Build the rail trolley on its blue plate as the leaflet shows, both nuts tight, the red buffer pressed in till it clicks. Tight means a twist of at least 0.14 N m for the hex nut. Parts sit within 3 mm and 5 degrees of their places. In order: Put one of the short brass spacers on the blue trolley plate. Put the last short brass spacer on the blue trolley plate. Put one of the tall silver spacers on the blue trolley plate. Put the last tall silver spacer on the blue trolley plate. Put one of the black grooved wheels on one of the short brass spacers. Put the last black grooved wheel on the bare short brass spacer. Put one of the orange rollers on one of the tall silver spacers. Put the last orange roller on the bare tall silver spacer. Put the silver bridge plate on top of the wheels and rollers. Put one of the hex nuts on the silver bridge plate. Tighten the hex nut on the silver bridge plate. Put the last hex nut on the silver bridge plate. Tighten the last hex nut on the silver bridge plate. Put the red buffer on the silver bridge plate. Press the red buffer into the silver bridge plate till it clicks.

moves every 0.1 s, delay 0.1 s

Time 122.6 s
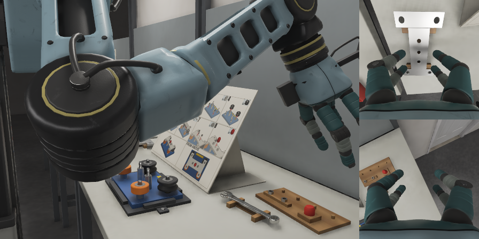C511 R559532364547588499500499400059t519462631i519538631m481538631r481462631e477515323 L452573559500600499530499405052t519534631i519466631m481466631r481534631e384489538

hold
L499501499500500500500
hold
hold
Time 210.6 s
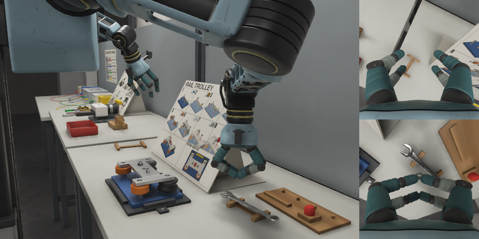C511 R532569423499600492598500482003t519491609i519510609m481506608r481493608e526493355 L470533558530588535576500434056t519536631i519464631m481464631r481536631e385449538

R464492511499462500500
R465493514499462501500
R466493516500462501500
R465493517500462501500
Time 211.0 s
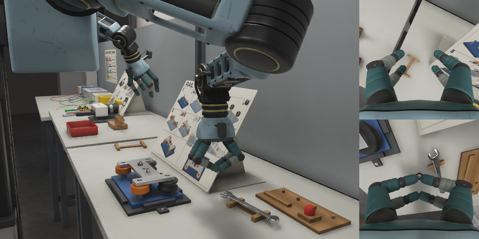C511 R518566428504600491595499531003t519491609i519510609m481506608r481493608e528492360 L470533558530588535576500434056t519536631i519464631m481464631r481536631e385449539

R465492517500462501500
R466492517500462500500
R467492517500462500500
R467493518500462500500
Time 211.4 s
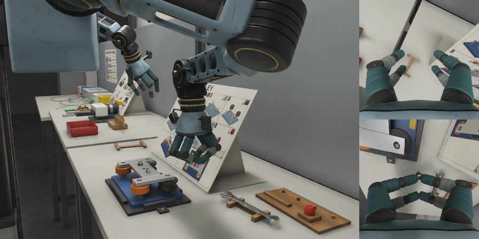C511 R509564433506600493576500565003t519491609i519510609m481506608r481493608e529492367 L470533558530588535576500434056t519536631i519464631m481464631r481536631e385449539

R467492518500463501500
R467493517500463501500
R467493516500463501500
R468495515500463500500
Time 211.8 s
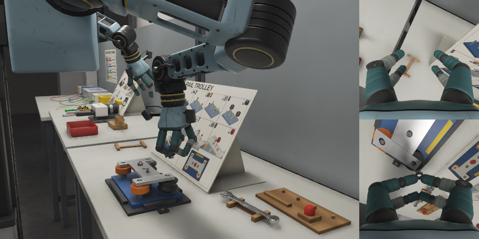C511 R498562440508600496542500591003t519491609i519510609m481506608r481493608e529491377 L470533558530588535576500435056t519536631i519464631m481464631r481536631e385449539

R472499512500467500500
R479506508501473500500
R487512504501482501500
R494516501
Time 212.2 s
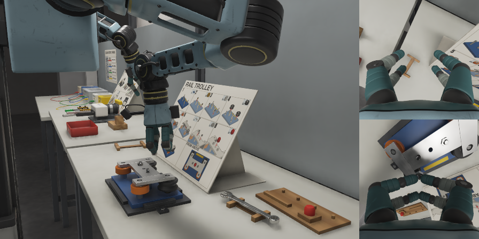C511 R488561445510600499504500600003t519491609i519510609m481506608r481493608e528490386 L470533558530588535576500434056t519536631i519464631m481464631r481536631e385449539

R497515499500496501500
R499510499500499500500
hold
hold
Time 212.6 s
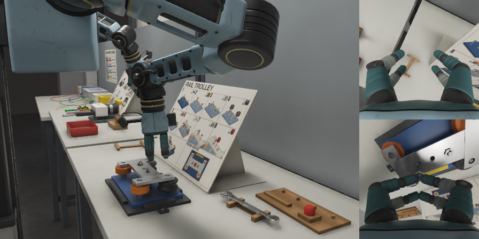C511 R487566446509600500495500600003t519491609i519510609m481506608r481493608e527492387 L470533558530588535576500434056t519536631i519464631m481464631r481536631e385449539

hold
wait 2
R499501498
R497503497
R496505496
